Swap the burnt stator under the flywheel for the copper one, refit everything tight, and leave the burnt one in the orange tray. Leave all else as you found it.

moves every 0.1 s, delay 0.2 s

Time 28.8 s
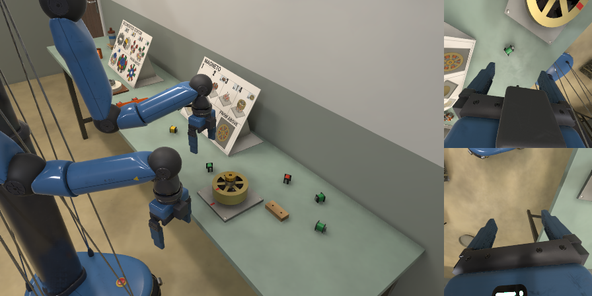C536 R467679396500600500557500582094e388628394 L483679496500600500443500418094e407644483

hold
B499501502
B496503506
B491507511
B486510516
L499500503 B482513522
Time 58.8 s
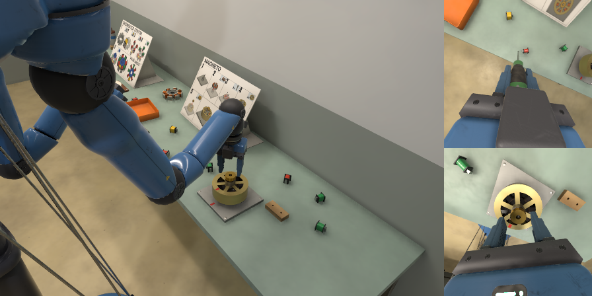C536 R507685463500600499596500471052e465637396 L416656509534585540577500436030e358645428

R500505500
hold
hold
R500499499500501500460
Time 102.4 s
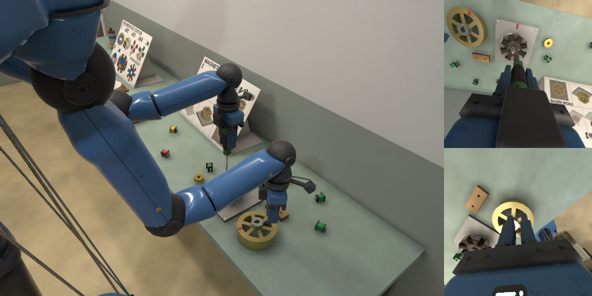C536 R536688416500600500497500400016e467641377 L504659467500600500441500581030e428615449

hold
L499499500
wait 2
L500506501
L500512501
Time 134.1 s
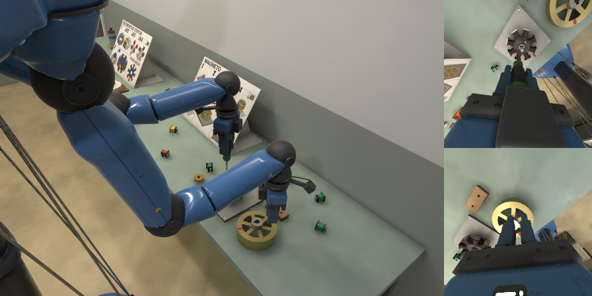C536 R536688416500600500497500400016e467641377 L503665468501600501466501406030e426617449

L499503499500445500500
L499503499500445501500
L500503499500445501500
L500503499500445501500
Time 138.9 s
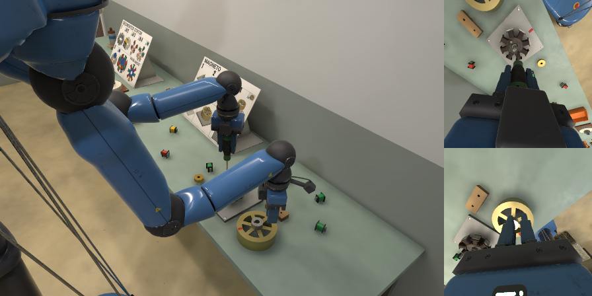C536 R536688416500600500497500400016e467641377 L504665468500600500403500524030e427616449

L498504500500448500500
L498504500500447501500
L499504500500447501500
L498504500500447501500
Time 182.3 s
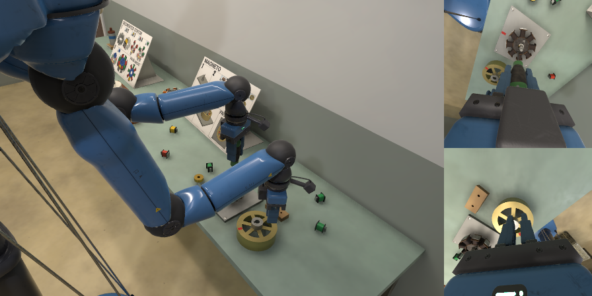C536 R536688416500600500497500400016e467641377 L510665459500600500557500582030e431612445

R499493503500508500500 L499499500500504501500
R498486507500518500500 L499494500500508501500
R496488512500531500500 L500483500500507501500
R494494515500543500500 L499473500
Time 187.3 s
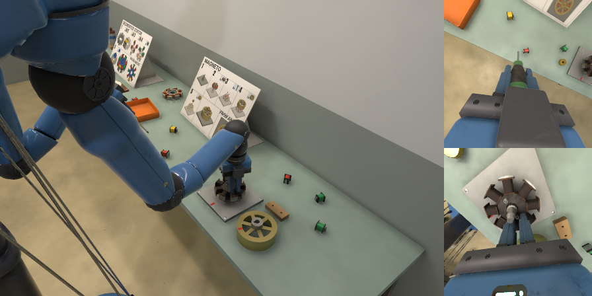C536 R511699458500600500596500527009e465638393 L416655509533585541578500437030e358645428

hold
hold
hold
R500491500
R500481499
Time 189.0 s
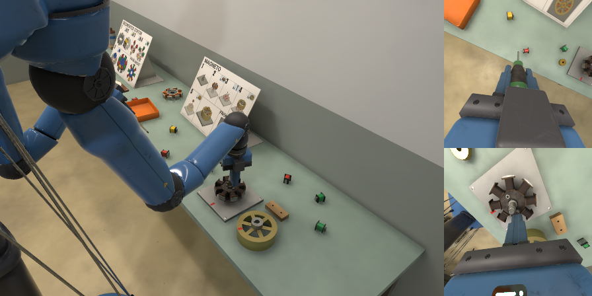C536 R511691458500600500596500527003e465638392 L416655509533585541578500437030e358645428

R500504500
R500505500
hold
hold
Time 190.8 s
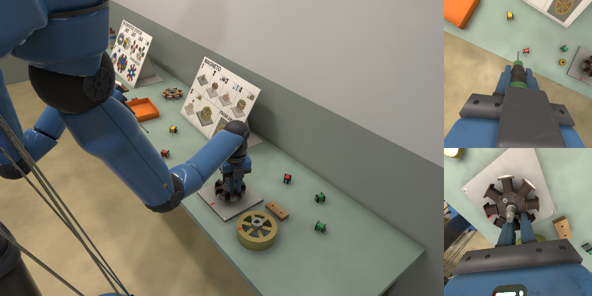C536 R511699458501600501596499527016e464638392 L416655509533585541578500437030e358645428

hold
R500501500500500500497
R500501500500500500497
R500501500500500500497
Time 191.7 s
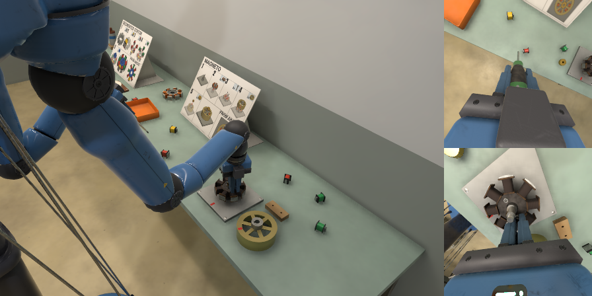C536 R511699458500600500596500527008e464638392 L416655509533585541578500437030e358645428

R504473499500501500500
R509472497500502500500
R498506500500500500500
hold
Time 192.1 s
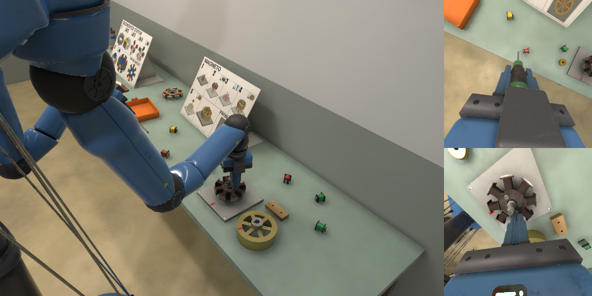C536 R511692458500600500596500527000e465638392 L416655509533585541578500437030e358645428

hold
hold
hold
R500492499
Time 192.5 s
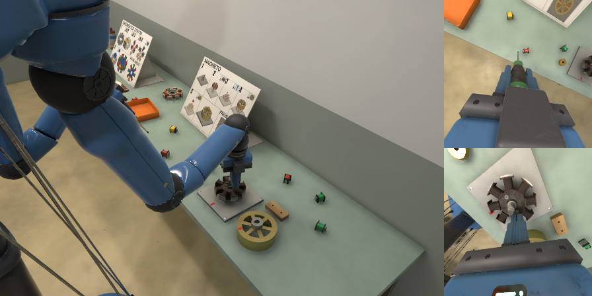C536 R511693458500600500596500527000e465638392 L416655509533585541578500437030e358645428

R499483500500499500500
R499480500500497500500
R500482501500492500516
R499489503500479500500
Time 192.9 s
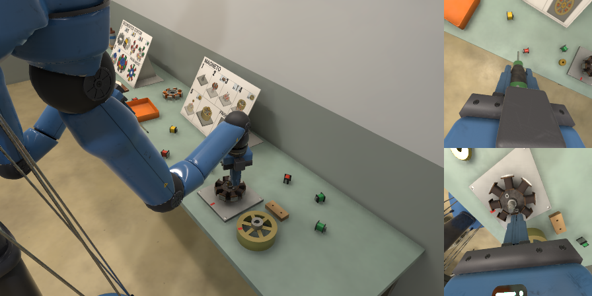C536 R511690458500600500596500527000e465638392 L416655509533585541578500437030e358645428

R498496505500466500500
R497499506500458500500
R496500506500453500500
R496500506500450500500
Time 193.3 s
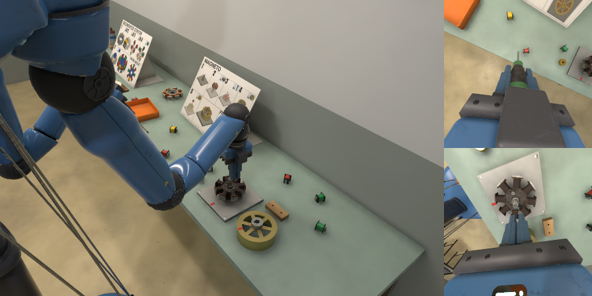C536 R510685459500600501583499555013e465638393 L416655509533585541578500437030e358645428

R496500506500450500500
R496500506500450500500
R496500506500450500500
R496499507500450499500
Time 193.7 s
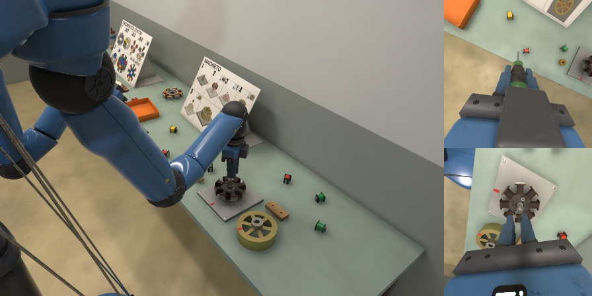C536 R508685462500600501515499599016e465637395 L416655509533585541578500437030e358645428

R496500507500450499500
R496500506500450500500
R496499506500450500500
R496499506500451500500
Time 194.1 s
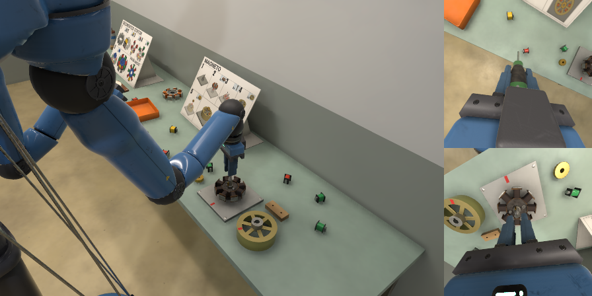C536 R506685465500600501450500586016e465637397 L416655509533585541578500437030e358645428

R496500506499451500500
R496500506499451500500
R496500506500454500500
R497502504501465500500
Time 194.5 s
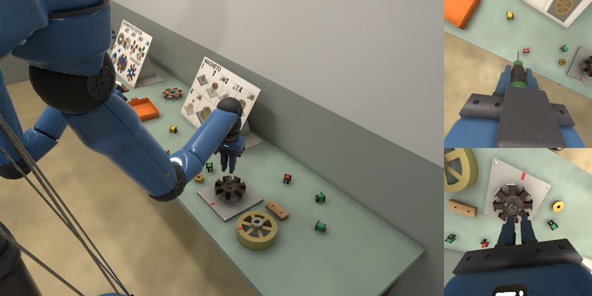C536 R505685467500600500404500528016e465636399 L416655509533585541578500437030e358645428

R498506502500478500500
R499512501500489500500
R500514500
R500510499
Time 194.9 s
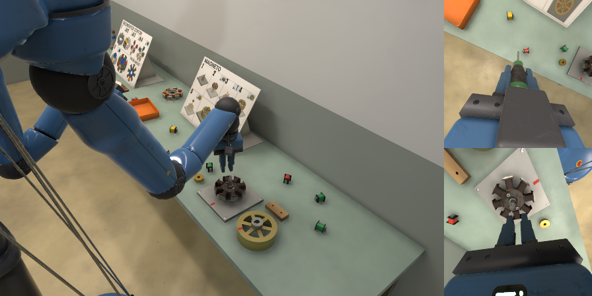C536 R503686469500600500403500475016e465635400 L416655509533585541578500437030e358645428

hold
hold
hold
hold
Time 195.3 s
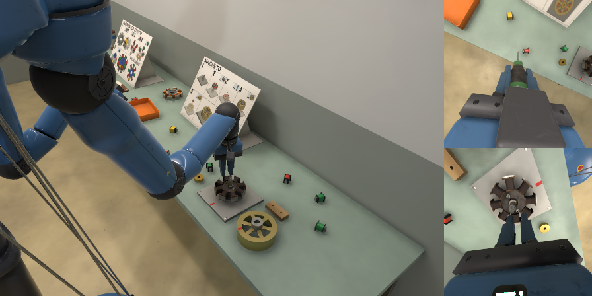C536 R503691469500600500404500472016e465636399 L416655509533585541578500437030e358645428

R500505500
R500512500
R499516500
R499517501
R499514500
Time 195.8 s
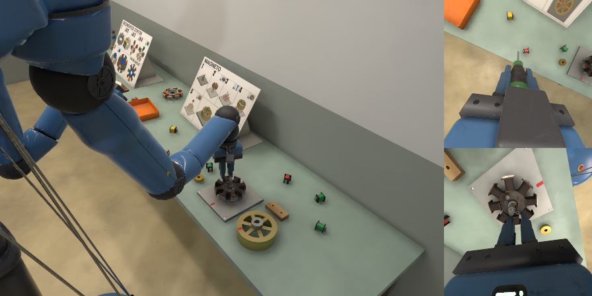C536 R503695469500600500404500472016e464636399 L416655509533585541578500437030e358645428

R500508500
R500504500
hold
hold
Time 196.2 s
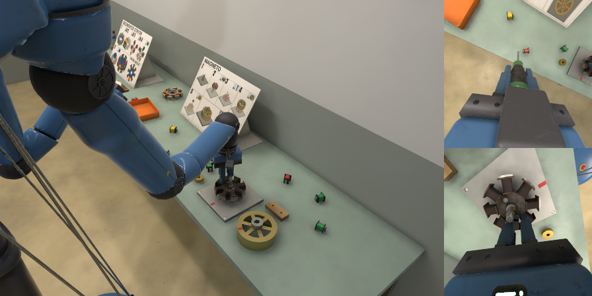C536 R503699469500600500404500472017e465635400 L416655509533585541578500437030e358645428

R500501500500500500497
hold
hold
hold
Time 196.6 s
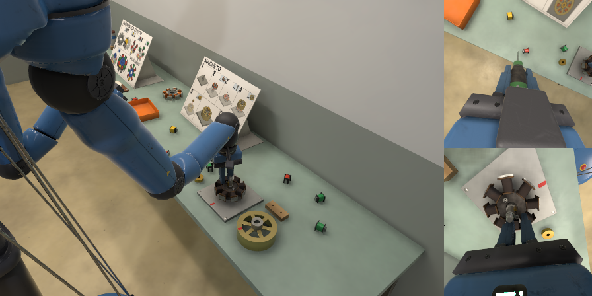C536 R503699469500600500404500472017e465635400 L416655509533585541578500437030e358645428

R500501500500500500497
R500501500500500500497
R501501500500500500497
hold
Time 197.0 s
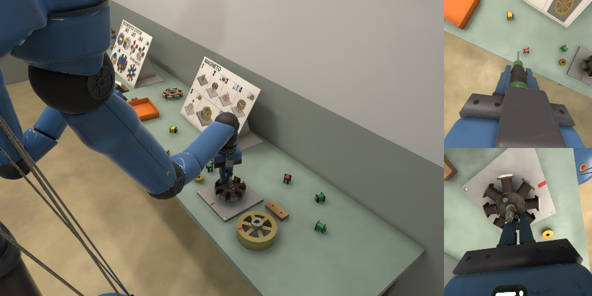C536 R503699469500600500404500472010e465635400 L416655509533585541578500437030e358645428

R500501499500500500497
hold
hold
hold
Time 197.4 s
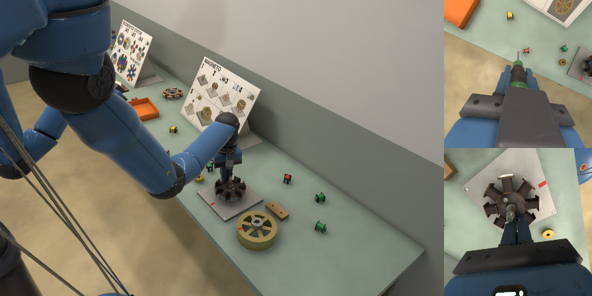C536 R503699469500600500404500472008e465635400 L416655509533585541578500437030e358645428

R500492499
R500480499
R500464500
R501453500
R506458498500502500500
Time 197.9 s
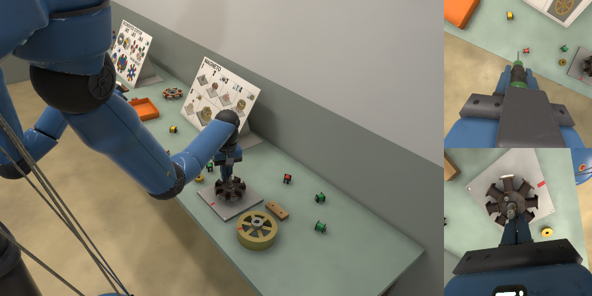C536 R503695469500600500404500472008e464636399 L416655509533585541578500437030e358645428

R513469496499504500500
R528485490499507500500
R542497484500510500500
R551503478500512500500
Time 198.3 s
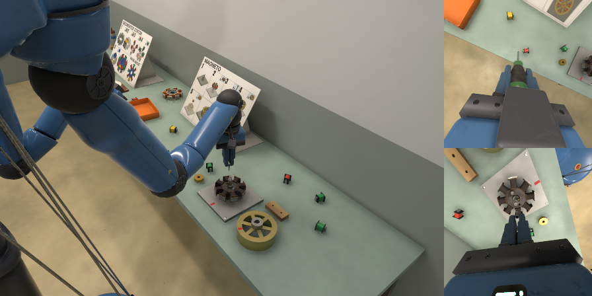C536 R506678468500600500403500475008e466635401 L416655509533585541578500437030e358645428

R554503474500514500500
R552503470500514500500
R550505467500513500500
R545512468500512499500
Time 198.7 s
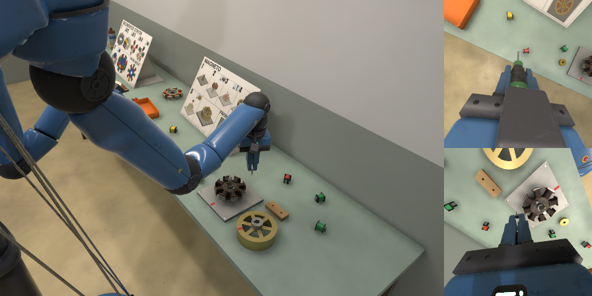C536 R527678460500600500400500493008e476632400 L416655509533585541578500437030e358645428

R537522471500511499500
R523535481500507499500
R510543491
R502538497
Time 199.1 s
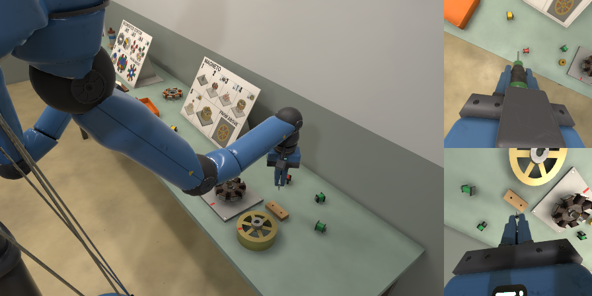C536 R547684446499600500401499512008e485629396 L416655509533585541578500437030e358645428

R499526500500500500500
R499513501
R499503501500500499500
hold
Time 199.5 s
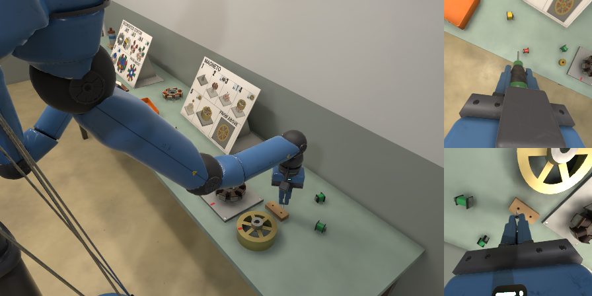C536 R549700444499600500401499514008e487628396 L416655509533585541578500437030e358645428

hold
R500500500
hold
hold
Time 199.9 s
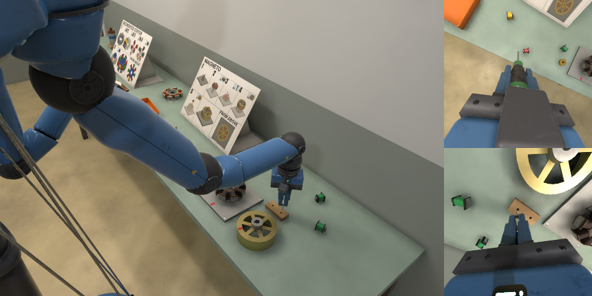C536 R549700444500600500401500514008e487628396 L416655509533585541578500437030e358645428

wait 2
R500500500
R500502500
R500503499
R499504499
R499504499
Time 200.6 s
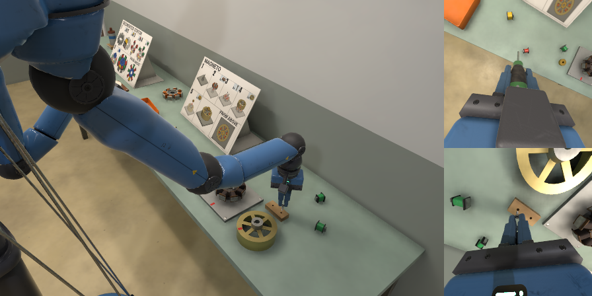C536 R549701444500600500401500514008e487628396 L416655509533585541578500437030e358645428

R499504499
R500503500
R500504501
R500504501
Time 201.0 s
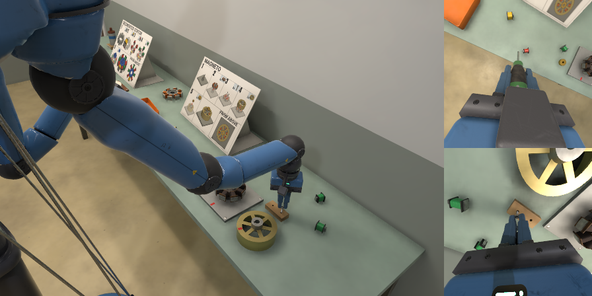C536 R549703444500600500401500514008e487628396 L416655509533585541578500437030e358645428

R500504500
R500504500
R499504500
R499504500
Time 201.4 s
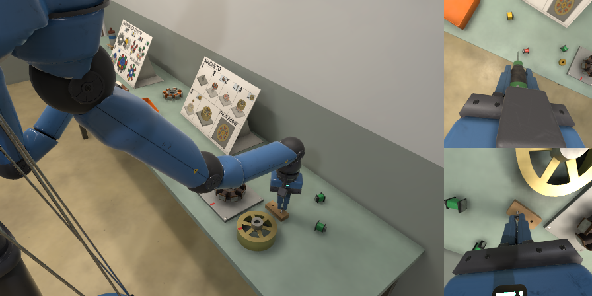C536 R549705444500600500401500514008e487628397 L416655509533585541578500437030e358645428

R500504499
R500503499
hold
hold
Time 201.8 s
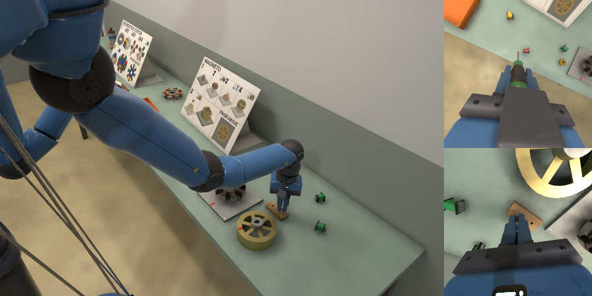C536 R549707444500600500401500514008e488627397 L416655509533585541578500437030e358645428

hold
hold
R500501500
hold
R500500500
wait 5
R500500500500500500508
hold
hold
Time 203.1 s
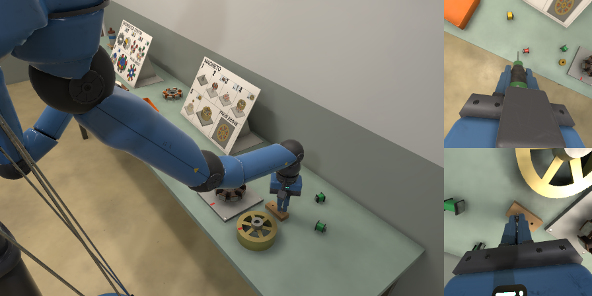C536 R549707444500600500401500514008e488627397 L416655509533585541578500437030e358645428

hold
hold
hold
hold
